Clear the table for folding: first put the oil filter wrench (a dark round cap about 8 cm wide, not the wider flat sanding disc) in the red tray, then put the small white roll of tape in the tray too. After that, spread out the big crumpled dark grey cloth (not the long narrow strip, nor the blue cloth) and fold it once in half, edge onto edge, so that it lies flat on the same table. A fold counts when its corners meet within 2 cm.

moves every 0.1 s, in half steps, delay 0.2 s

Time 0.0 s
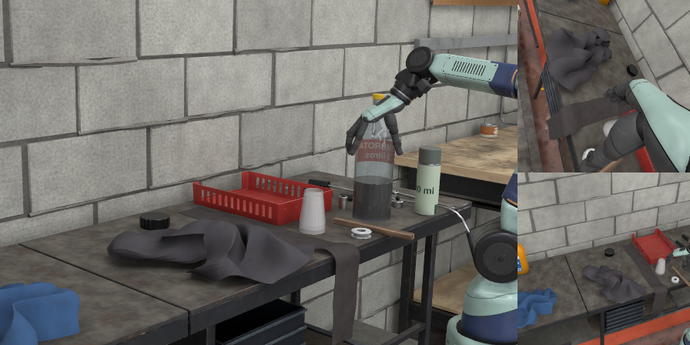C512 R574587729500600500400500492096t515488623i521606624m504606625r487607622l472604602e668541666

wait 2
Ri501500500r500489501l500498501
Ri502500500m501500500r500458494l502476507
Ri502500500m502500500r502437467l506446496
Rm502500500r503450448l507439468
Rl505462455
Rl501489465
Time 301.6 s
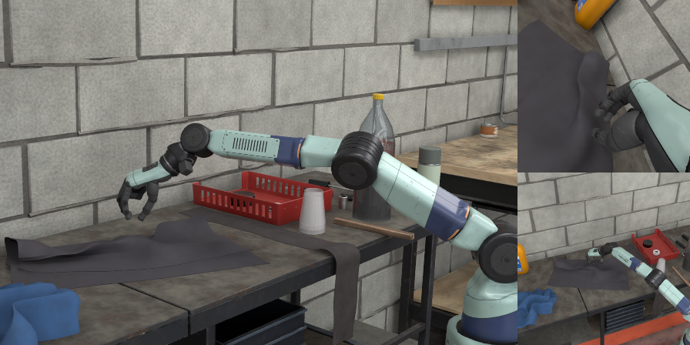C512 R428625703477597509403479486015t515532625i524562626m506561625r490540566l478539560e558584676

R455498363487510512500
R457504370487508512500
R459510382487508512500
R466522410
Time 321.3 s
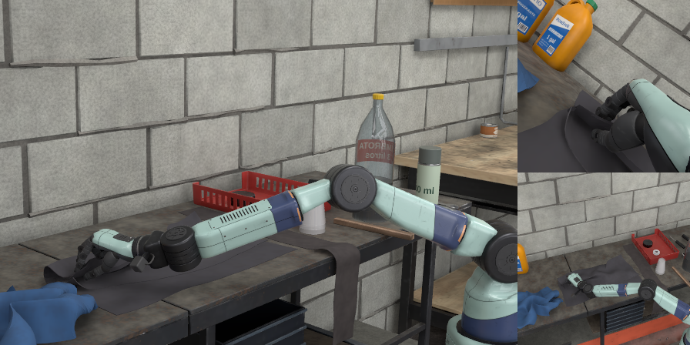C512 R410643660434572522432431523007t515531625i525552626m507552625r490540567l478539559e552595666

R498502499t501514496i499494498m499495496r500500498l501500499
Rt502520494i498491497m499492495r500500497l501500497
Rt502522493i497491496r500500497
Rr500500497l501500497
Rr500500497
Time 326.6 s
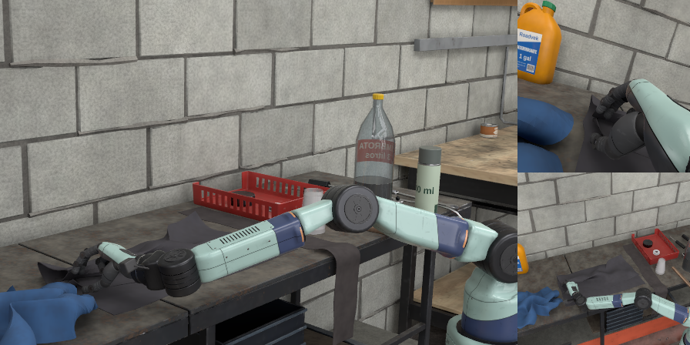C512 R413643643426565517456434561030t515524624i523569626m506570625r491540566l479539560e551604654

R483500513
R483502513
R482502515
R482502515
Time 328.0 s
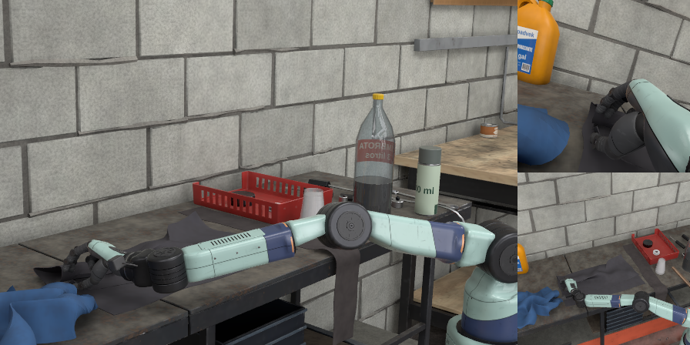C512 R407643648426565517456434561030t515524624i524569626m506569625r491540566l479539560e549613655

R498502512t503524490i499486496m499487495r500500497l501500497
R497502514t502520492i499489497m499489496
Rt501507498i499495499m500496499r500500497l501501497
Rt500502501i499497500m500498501r500500497
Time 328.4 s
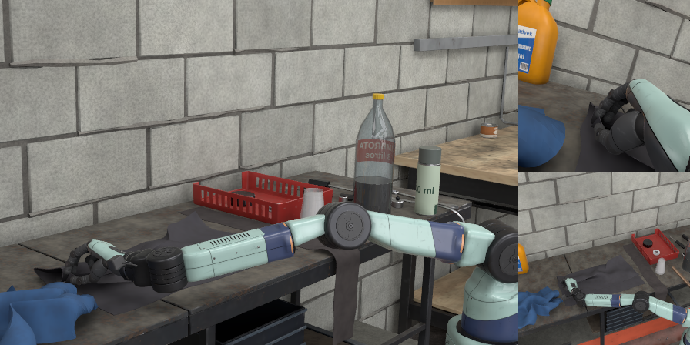C512 R407644650426565517456434561000t516543619i523558623m506558622r490540563l479539557e548613656

Rt500498501i500498500m500500501l500501498
Rt499497502i500498500m500500501r500501497l500500498
Rt499496502i500498500l500500498
Rt499496502i500500501m501501501l500501498
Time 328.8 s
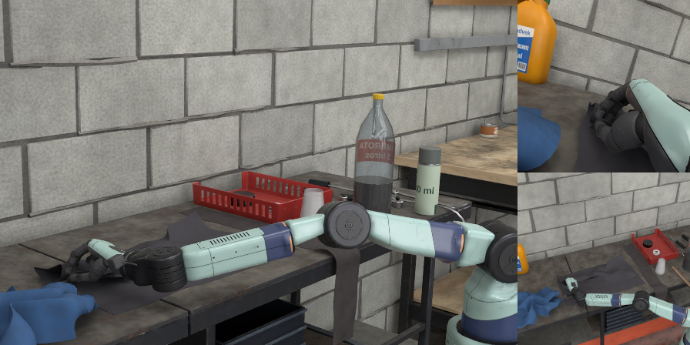C512 R407644651426565517456434561001t516542621i523559624m506558623r490540560l479540554e548613656

Rt500496501r500501500l500501500
Rt500497501i501501501r500501501l500500502
R500502500t500497501m500501501r500500503
R499504502r500499503l501499503
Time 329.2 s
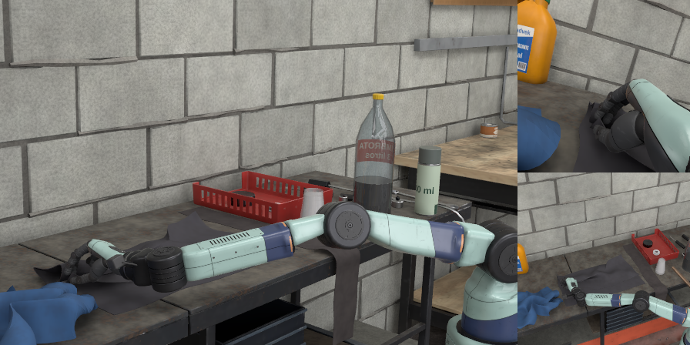C512 R407644651426565517456434561007t515537623i523558625m507559624r490541558l478541553e548613656

R500508506r500499503
R499510508r500500502l500499502
R499510508r500500502l500499502
hold
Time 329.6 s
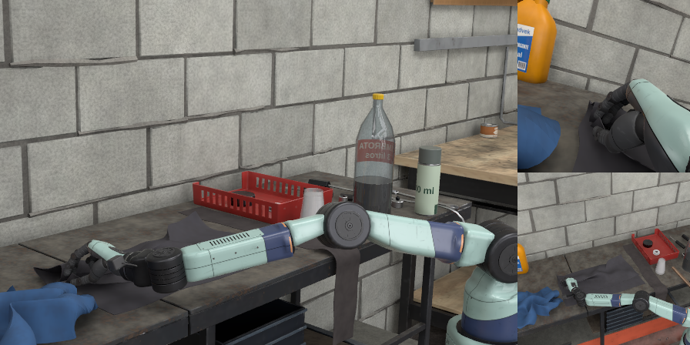C512 R406645651426565517456434561010t515534624i524558625m506559625r490541562l479540556e548614656

hold
Rt500499500r500500501
Rl500500501
hold
Rt500501500
Rt500508498i499496499m500496499
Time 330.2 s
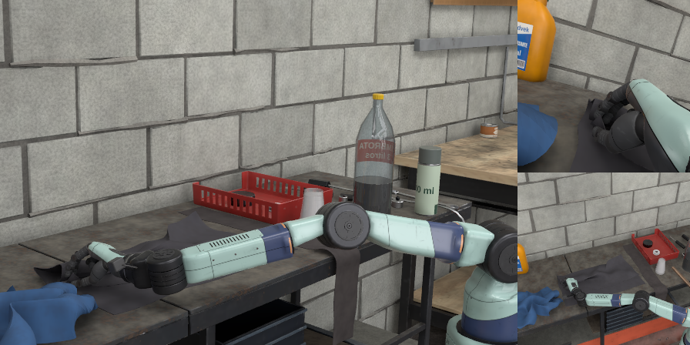C512 R406646652426565517456434561011t516533624i524558625m506559625r490541564l479539558e548614657

Rt501517494i498492497m499492496r500500498l501501498
Rt502525489i498488495m499488494r500500497
Rt502521491i498489496l501501497
Rr500500497
Rl500500498
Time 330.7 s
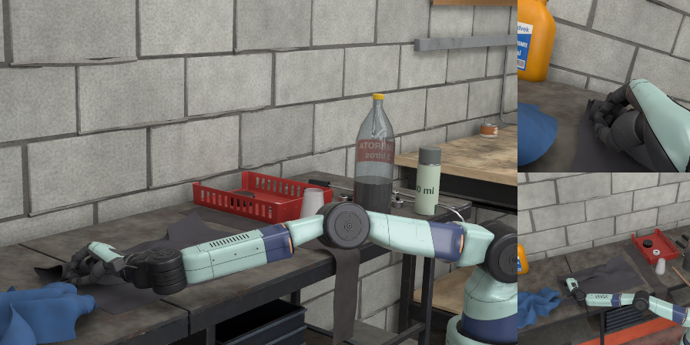C512 R406646652426565517456434561000t516541622i523555624m506555623r490541562l479540557e548614657

Rt502521491i498488495m499490496r500500497l500500498
Rl500500498
Rr499501497l500501498
Rt503521490i498487495m500490495l500501498
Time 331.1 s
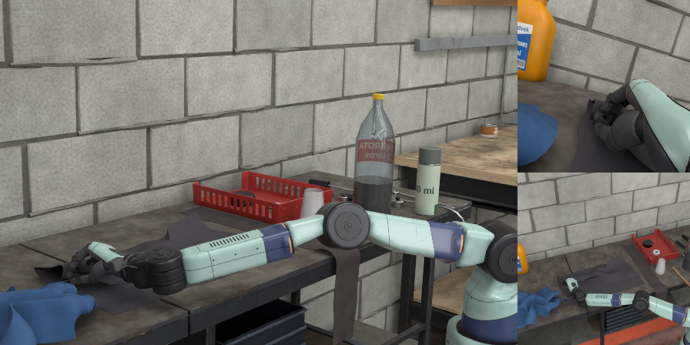C512 R406646652426565517456434561000t516542622i523555625m506555623r491541560l479540554e548614657

Rt503522490
R506490496506494500500m500489495r500501499l500501499
R514480490513486498500
R522470486520480497500r500502499
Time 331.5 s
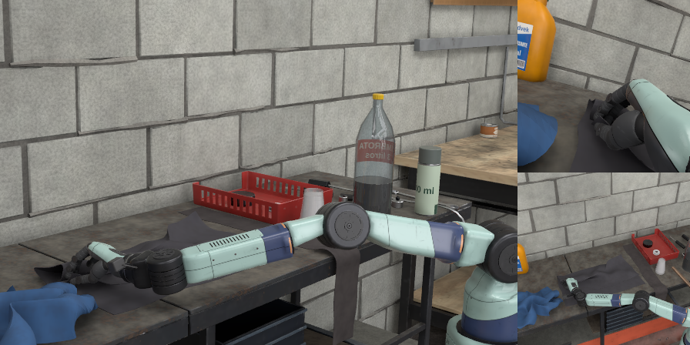C512 R406646652426565517456434561000t516541622i523555625m505554623r490541557l478541552e548614657

R525468483523476495500i497487495
R527468484523476495500
R529466485523476495500t503523489
R533462484519482494500i498487494m500489494
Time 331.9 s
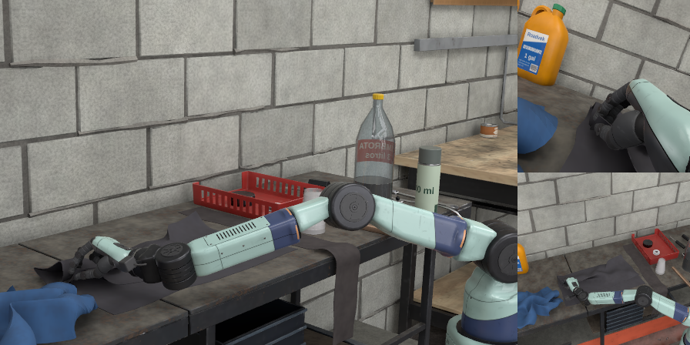C512 R410640649425564515448428546000t515541623i523554625m505554624r490543556l478542551e551600659

R540456482515490493500
R545450480513496494500
R550448478511498493500
R552446478511498493500
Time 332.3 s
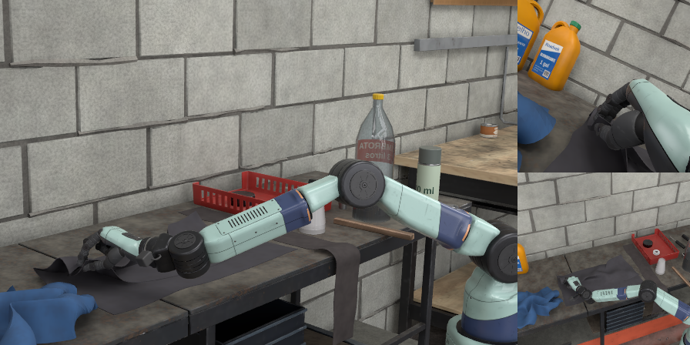C512 R416634647426565516443426535000t516541623i523553625m506554624r490543556l478542551e556588660

R552444478511498493500
R550448478511500493500t503524489
R545454480511500493500
R533468486
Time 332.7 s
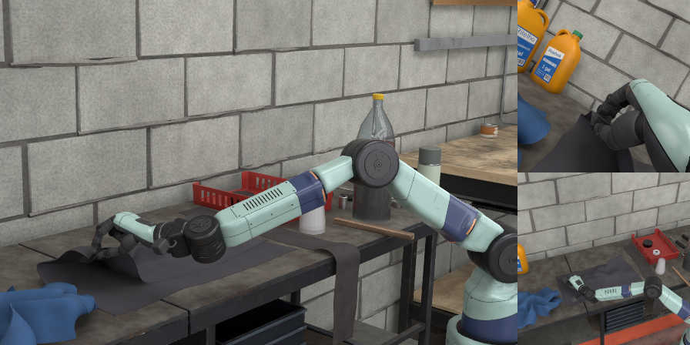C512 R423626644427566519440426530000t516541623i523553625m507554624r490543556l478542551e561580659

hold
hold
R503498499
hold
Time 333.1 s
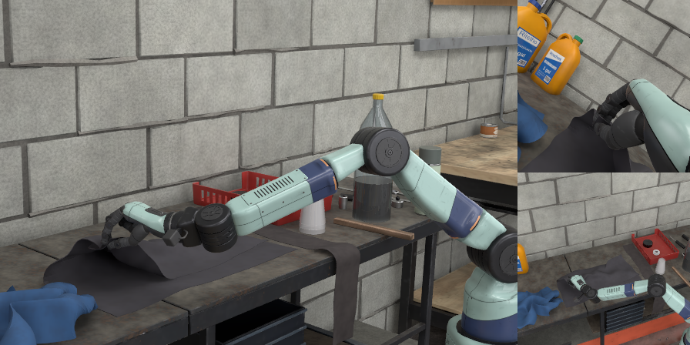C512 R428621642429567521439426527000t516541623i523553625m507554624r490543556l478542551e566573659

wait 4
R509478503501500496500
R518456504503500492500e521472518
R528436506504500489500
R530432506503500486500
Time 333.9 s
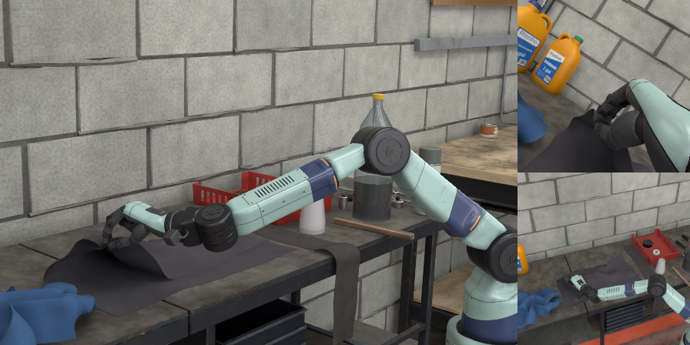C512 R429621642429567521438426527000t516541623i523553625m507554624r490543556l478542551e566573659

R532428507503500486500
R531426509503502486500
R530426511500504487500
R529426514500506487500
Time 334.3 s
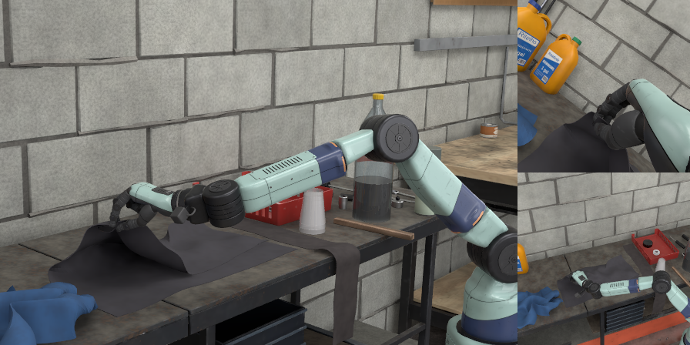C512 R433610643434571523434430526000t516541623i523553625m507554624r490543556l478542551e572566662

R526426516498508489500
R526428518497508490500
R524432517497508490500
R520440516496508492500
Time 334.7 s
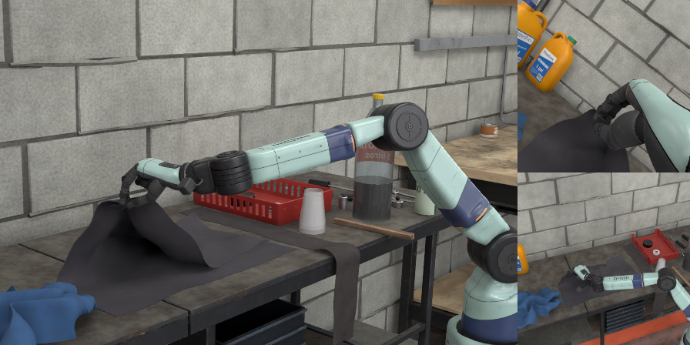C512 R439597645440576525429435528000t516541623i523553625m507554625r490543556l478542551e577560666

R513458511
hold
hold
hold
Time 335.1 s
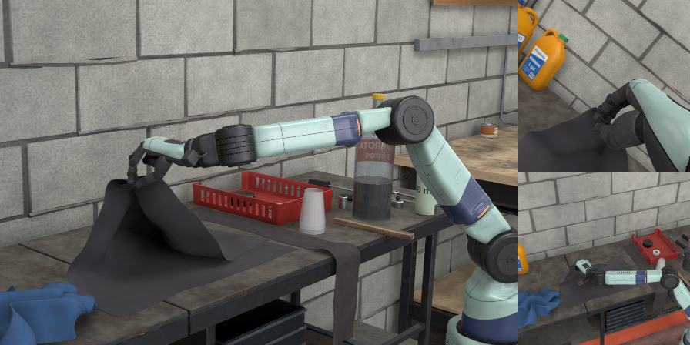C512 R442589647444579525428438532000t516541623i523553625m507554625r490543556l478542551e579558667

hold
hold
hold
R499516485501502503500
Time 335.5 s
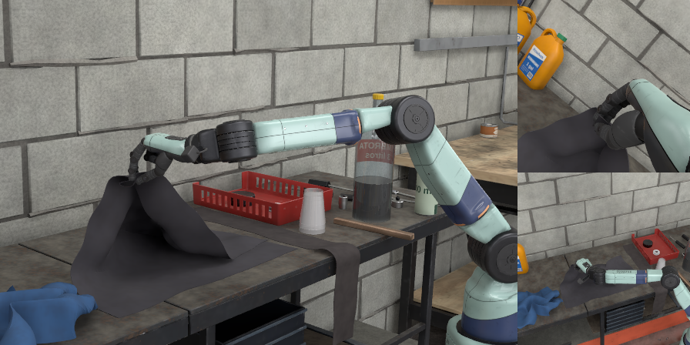C512 R442588648444579525428439532000t516541623i523553625m507554625r490543556l478542551e579558667

R499530472503504503500
R498546459504506506500
R498548457504506506500
R498552459504506508500
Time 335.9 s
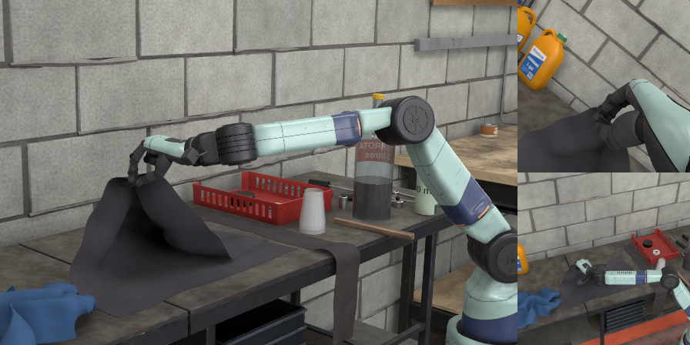C512 R442590646444578526429438533000t516541623i523553625m507554625r490543556l478542551e579559666

R498550457504506508500
R498552459504506508500
R498552459504506506500
R496554463504506506500
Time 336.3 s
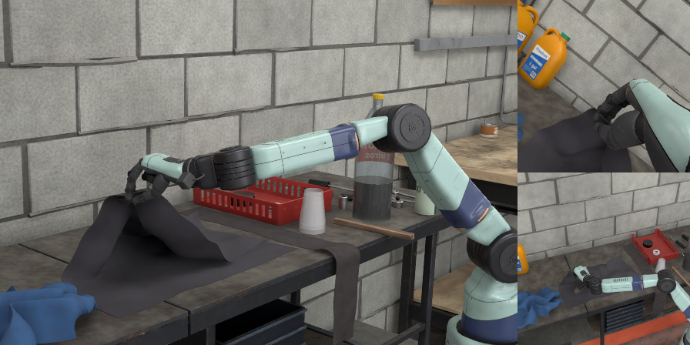C512 R441598640442576529432435534000t516541623i523553625m507554625r490543556l478542551e576562661

R497556465504506506500
R497558467504504506500
R499558468502504505500
R497558467502504505500
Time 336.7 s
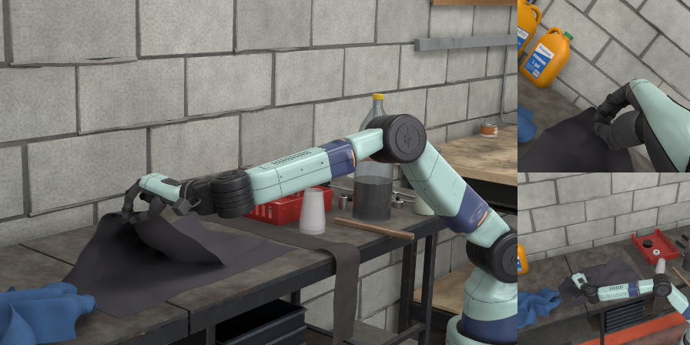C512 R441606633440573533436431534000t516541623i523553625m507554625r490543556l478542551e573567655

R499558468502504507500
R499556468504504508500
R499550474504504506500
R498534480
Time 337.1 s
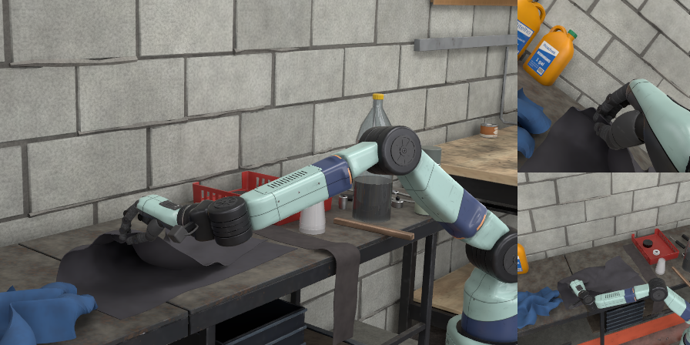C512 R440615628438570535439429535000t516541623i523553625m507554625r490543556l478542551e570572650

hold
hold
hold
hold
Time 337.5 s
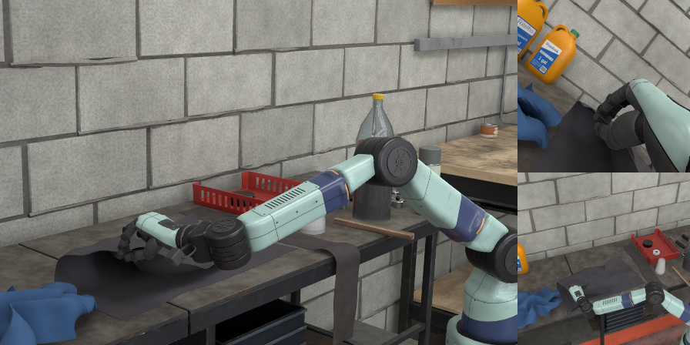C512 R440622625437568538441427534000t516541623i523553625m507554625r490543556l478542551e568577646

hold
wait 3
R499518491499502502500
R498534482501506504500
R496550475
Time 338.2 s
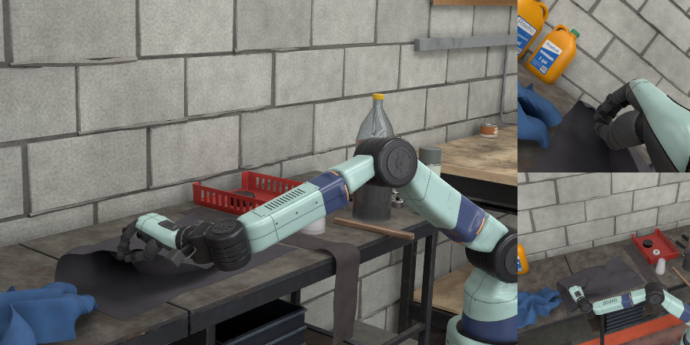C512 R440622625437568538441427534000t516541623i523553625m507554625r490543556l478542551e568577646

R497552473502508505500
R498552476
R498550476503508503500
R499546478501506503500
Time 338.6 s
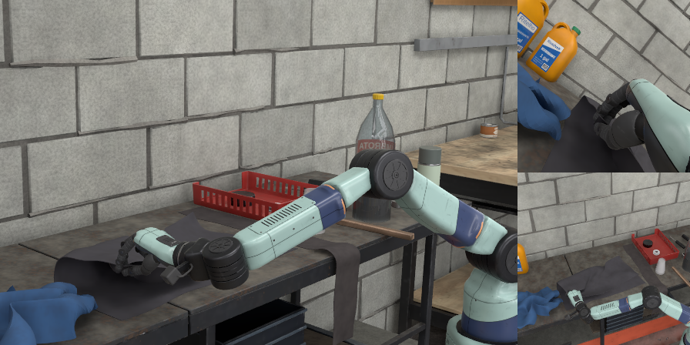C512 R439629621437567540444425536000t516541623i523553625m507554625r490543556l478542551e565582642

R498544482501506503500
R498542487501506503500
R498538487501506503500
R500528489
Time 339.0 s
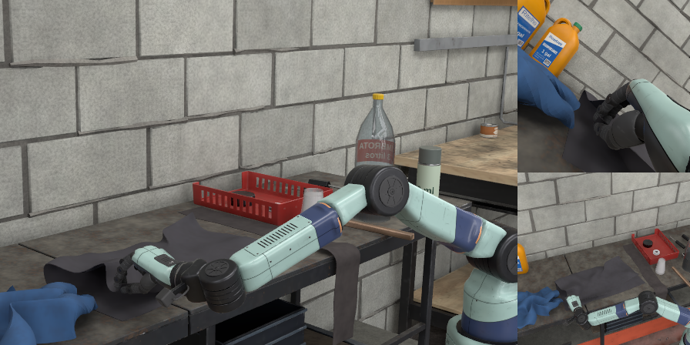C512 R439637618437565543446424537000t516541623i523553625m507554625r490543556l478542551e563589638

hold
hold
hold
hold
